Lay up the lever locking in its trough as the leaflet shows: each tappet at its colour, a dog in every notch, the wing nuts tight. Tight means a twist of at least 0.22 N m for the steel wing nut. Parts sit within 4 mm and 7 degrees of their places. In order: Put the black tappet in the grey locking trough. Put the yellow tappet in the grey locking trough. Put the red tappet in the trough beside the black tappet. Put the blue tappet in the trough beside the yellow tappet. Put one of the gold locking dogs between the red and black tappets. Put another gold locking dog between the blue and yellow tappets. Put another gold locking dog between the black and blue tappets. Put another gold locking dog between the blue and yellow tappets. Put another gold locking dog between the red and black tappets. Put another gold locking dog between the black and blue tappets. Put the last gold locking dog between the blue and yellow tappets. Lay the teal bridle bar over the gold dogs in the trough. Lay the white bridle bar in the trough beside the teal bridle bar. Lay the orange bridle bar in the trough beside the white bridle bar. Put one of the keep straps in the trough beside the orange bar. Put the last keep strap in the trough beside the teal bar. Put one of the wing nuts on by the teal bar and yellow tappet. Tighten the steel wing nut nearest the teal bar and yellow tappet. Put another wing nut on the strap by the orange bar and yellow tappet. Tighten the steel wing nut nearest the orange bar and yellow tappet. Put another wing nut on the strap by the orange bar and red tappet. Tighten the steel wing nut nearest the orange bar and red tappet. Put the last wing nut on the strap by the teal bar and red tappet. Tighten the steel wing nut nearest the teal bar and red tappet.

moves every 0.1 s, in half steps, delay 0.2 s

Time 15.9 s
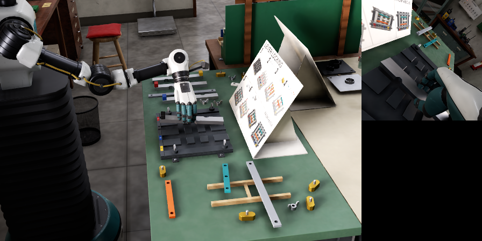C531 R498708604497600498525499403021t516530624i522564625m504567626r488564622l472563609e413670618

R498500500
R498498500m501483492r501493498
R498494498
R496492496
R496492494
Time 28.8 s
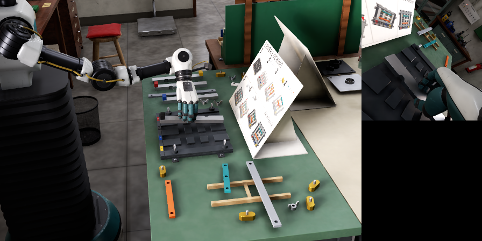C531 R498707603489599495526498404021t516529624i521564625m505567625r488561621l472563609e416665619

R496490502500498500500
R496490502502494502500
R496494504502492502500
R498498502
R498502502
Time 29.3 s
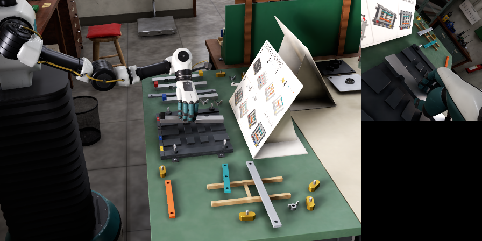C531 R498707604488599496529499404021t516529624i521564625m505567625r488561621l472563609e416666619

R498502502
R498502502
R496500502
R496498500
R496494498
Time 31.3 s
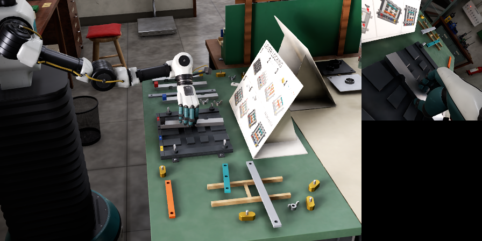C531 R498711603487599495530499405021t516530624i521564625m505566625r488561621l472563609e416666618

R498472504500500498500
R500468502
R498472502t501539481r499500501
R498478502500500498500
R498482502
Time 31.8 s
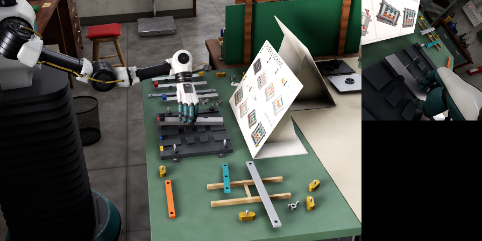C531 R498708603487599495530499405021t516530624i521564625m505566625r488561621l472563609e416666618

Rr500497500
hold
hold
R498490502r500499500
R500494502498502500500
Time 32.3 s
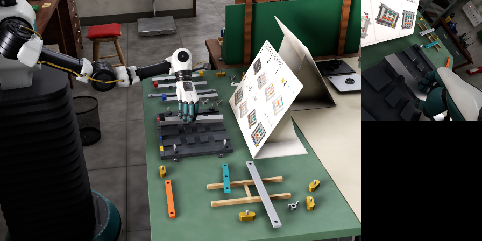C531 R498707603488599496530499405021t515530624i521564625m505567625r487562622l472563609e416666618

R502498504498504502500
R500502504498504502500
R498502502
R498502502
R498500500
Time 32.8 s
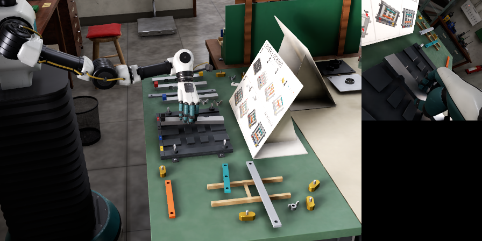C531 R498708604487599495528499404021t515530624i521564625m505567625r487562622l472563609e417664619

R498496500
R496494496
R496492494
R498492494
R498492498
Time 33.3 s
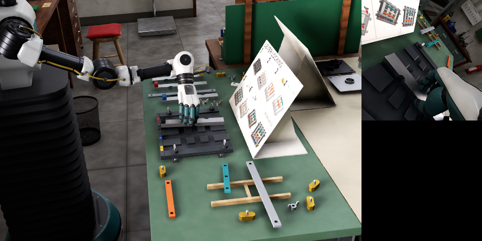C531 R498710603487599495528499404021t515530624i521564625m505567625r487562622l472563609e417664618

R498494502498500502500
R496496504
R496496506
R494498506500500502500
R492500503
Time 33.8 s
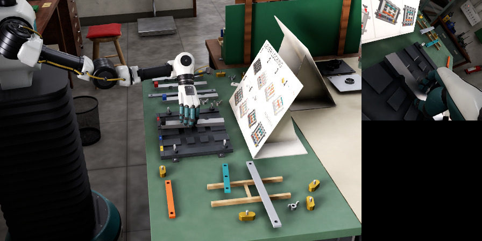C531 R499711603486599494528498404021t515530624i521564625m505567625r487562622l472563609e418664618

hold
R494500502
hold
Rt503538481r501498499
hold
hold
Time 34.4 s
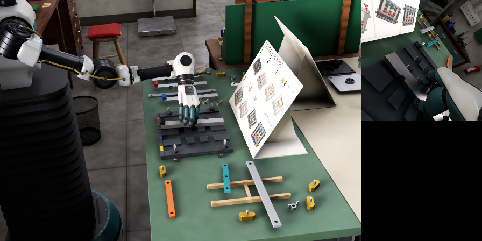C531 R498711603486599494528498404021t515530624i521564625m505567625r487562622l472563609e418663619

R494494502r500495498
R494488502
R496478504
R496470504500502498500
R498466504500502496500r501498500
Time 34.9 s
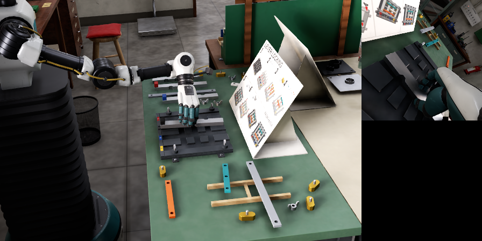C531 R498711603485599494528498404021t516530624i521564625m505567625r487560621l472563609e418664619

R498472504
R500478504
R500482502
Rr500499500
hold
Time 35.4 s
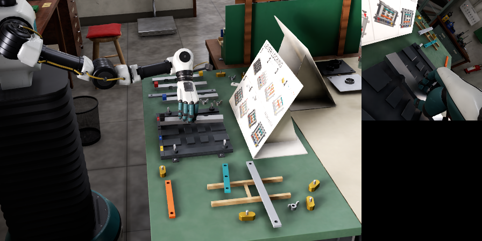C531 R498707604486599494527498404021t516530624i521564625m505567625r488560621l472563609e417664619

hold
R494490502500502496500
R494490502502504492500
R492490502505506488500
R492490500505508488500
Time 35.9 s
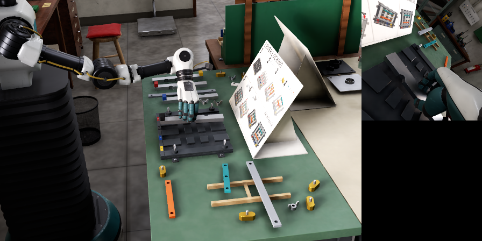C531 R498707604487599495526498404021t516530624i521564625m505567625r488560621l472563609e417664619

R488492499503510486500
R490492499503512486500
R490492501503512486500
R492490502503510486500
R490492501503510486500
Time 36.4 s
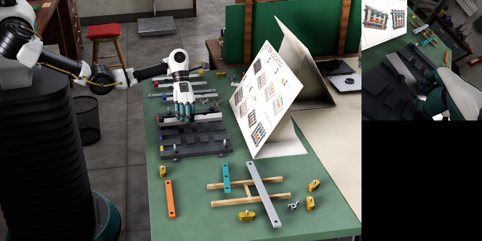C531 R497707603498600499519499402021t516530624i521564625m505567625r488560621l472563609e414670618

R490492499503510486500
R492492500503508488500
R494492502503506490500
hold
R496492502500502496500
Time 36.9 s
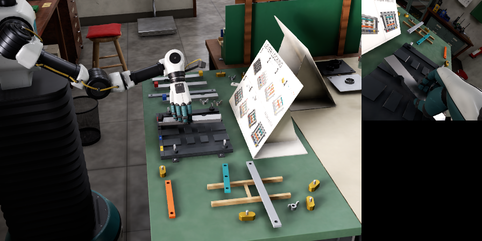C531 R496707603508600501511500401021t516530624i521564625m505567625r488560621l472563609e410674618

hold
hold
hold
R498490502498498502500
R500490502498494504500
R504490502498490508500t501538481
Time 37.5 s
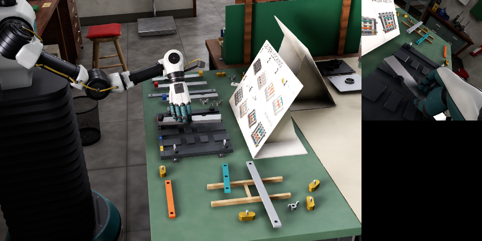C531 R495707603509600502510501401021t516530624i521564625m505567625r488560621l472563609e410674618

R504490500497488510500
R506488500495488512500
R504488502495488512500
R504488502495486512500
R504488502495486512500
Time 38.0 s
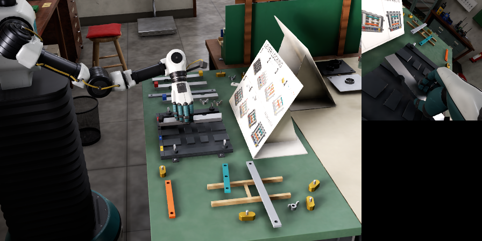C531 R496707603502600500517499402021t515530624i521564625m505567625r488561622l472563609e412672618

R502488502495490510500
R500490502496494508500
R500490502498496504500
hold
hold
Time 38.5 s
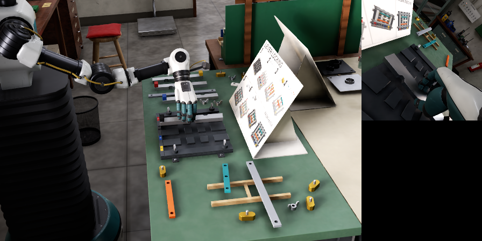C531 R497707603492600496527498404021t515530624i521564625m505567625r488561622l472563609e415668619

R496490500500500500500
hold
hold
R498490502
R500490504498500504500
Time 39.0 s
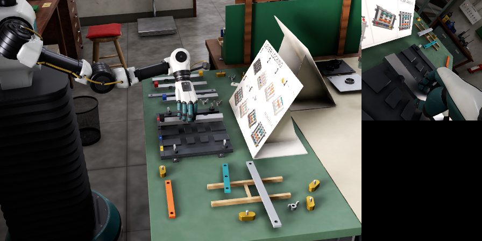C531 R497707603492600496528498404021t515530624i521564625m505567625r488561622l472563609e415668619

R500488504495498510500
R500490504495498512500
R498496502
R498502502
R496502500
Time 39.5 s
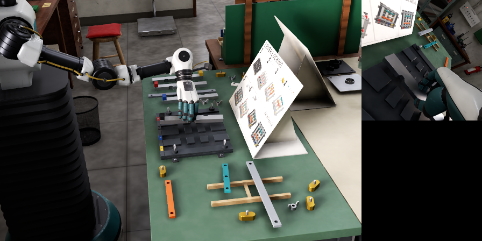C531 R498707604486599493529498404021t515530624i521564625m505567625r488561622l472563609e417665619

R498502500
R498500500
R498498502
R496494500
R496492496
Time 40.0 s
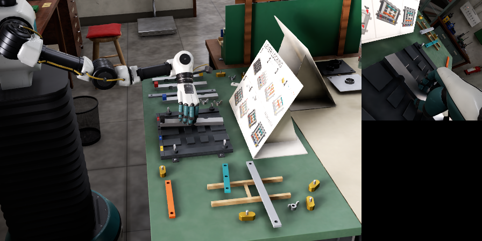C531 R498710603486599493529498404021t515530624i521564625m505567625r488561622l472563609e417664619

R498492494
hold
R498494500
R496494504500500502500
R494496506
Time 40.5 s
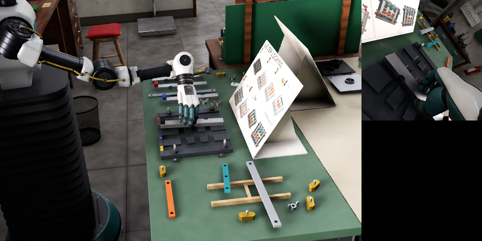C531 R498710602486599493529498404021t515530624i521564625m505567625r488561622l472563609e417665618

R494496506500500504500
R494498504
R494500502
R494500502
hold
